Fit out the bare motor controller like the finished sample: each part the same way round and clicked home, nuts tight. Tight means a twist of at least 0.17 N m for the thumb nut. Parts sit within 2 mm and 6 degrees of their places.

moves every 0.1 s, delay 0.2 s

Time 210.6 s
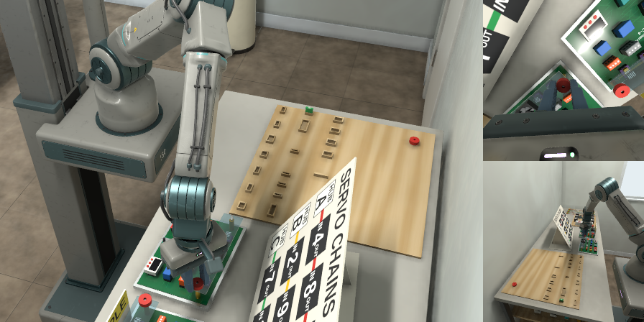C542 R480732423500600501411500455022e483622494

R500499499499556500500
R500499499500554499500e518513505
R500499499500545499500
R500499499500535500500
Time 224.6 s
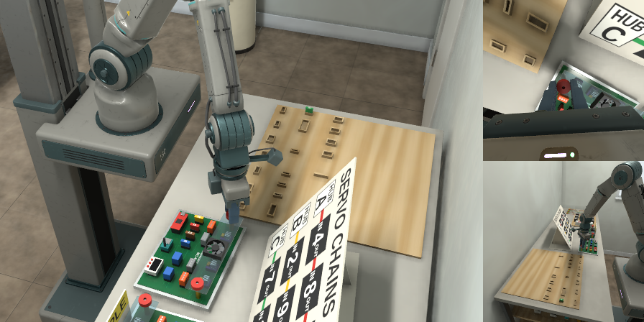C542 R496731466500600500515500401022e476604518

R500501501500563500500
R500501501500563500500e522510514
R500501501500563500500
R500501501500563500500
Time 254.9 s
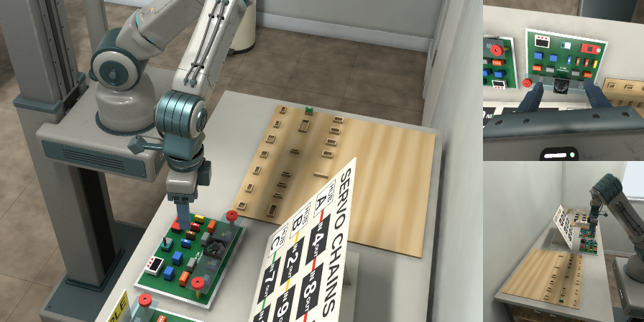C542 R476710448500600501511499599070e497618527

hold
hold
hold
hold
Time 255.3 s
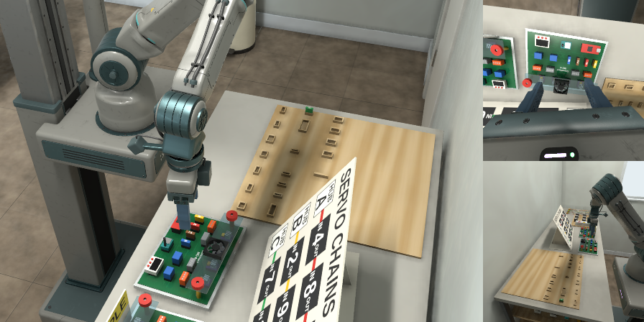C542 R476710448500600501511499599070e497618527

done
